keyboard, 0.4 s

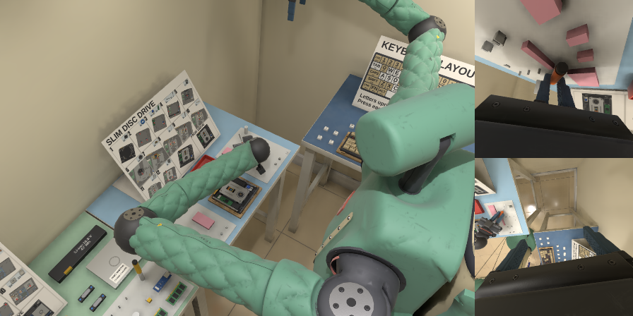R 215 753 1288, 0 100 0, 44 0 90, 110. L 31 1157 988, -19 71 68, -96 0 -27, 15. Camera 1978, 0 78 63, 100 0 0

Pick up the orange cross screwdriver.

L> a1 r12 w1 x7
